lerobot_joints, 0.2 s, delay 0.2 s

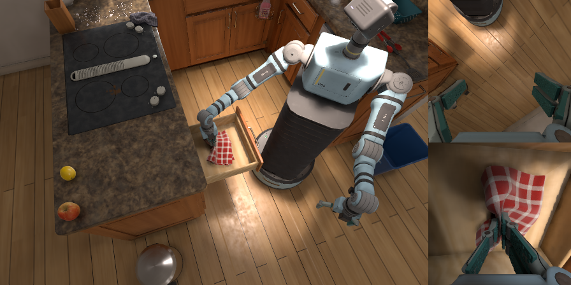R joints 30 36 59 41 -96 -62, 414 -428 796, 2 18 -98, -72 69 11, 5. L joints 66 0 46 0 -112 0, 552 212 957, 0 0 -100, 0 100 0, 120. Torso joints 351. Camera 923 -159 1970, -39 -20 -90, -45 89 0
{"right_j1.pos": 30.4, "right_j2.pos": 35.8, "right_j3.pos": 59.4, "right_j4.pos": 40.6, "right_j5.pos": -96.3, "right_j6.pos": -62.2, "right_grip.pos": 4, "left_j1.pos": 66.0, "left_j2.pos": 0.0, "left_j3.pos": 45.5, "left_j4.pos": -0.1, "left_j5.pos": -111.5, "left_j6.pos": 0.0, "left_grip.pos": 100, "t1.pos": 351.4}

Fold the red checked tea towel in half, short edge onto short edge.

{"right_j1.pos": 30.6, "right_j2.pos": 35.4, "right_j3.pos": 59.0, "right_j4.pos": 39.6, "right_j5.pos": -96.0, "right_j6.pos": -62.5, "right_grip.pos": 0, "left_j1.pos": 66.1, "left_j2.pos": 0.0, "left_j3.pos": 45.3, "left_j4.pos": -0.1, "left_j5.pos": -111.5, "left_j6.pos": 0.0, "left_grip.pos": 100, "t1.pos": 351.4}
